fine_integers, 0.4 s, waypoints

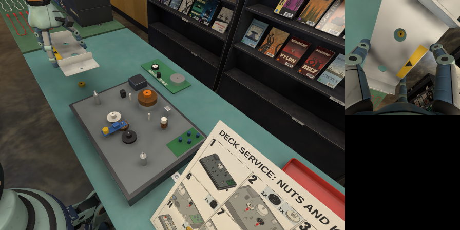R 275 386 945, 0 -1 -100, -100 8 0, 126, tips 0 -79 146, 58 35 151, -57 35 149. Base. Camera 138 -286 1295, 49 45 -75, 72 -69 6
27513,38560,94503,21211,-23057,79,12602,0,-7894,14641,5784,3498,15055,-5683,3452,14948,0,0,0

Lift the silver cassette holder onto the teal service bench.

28006,43317,91995,21245,-23097,39,11082,100,-5153,15061,5620,2004,15153,-5276,1501,15033,2,0,0
